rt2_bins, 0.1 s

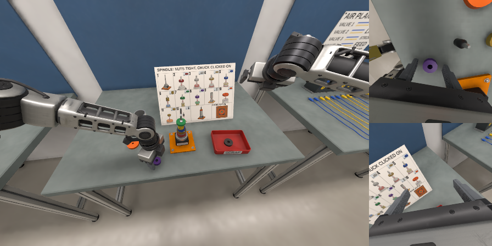R 548 -278 285, 73 -23 -65, -30 -95 0, 110. L 376 121 16, 0 0 -100, 95 -32 0, 62. Base. Head 0 46. Camera 121 0 510, 69 0 -72, 0 -100 0

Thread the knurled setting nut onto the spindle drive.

0 128 128 128 128 128 128 0 128 128 128 128 127 128 112 128 128 128 128 128
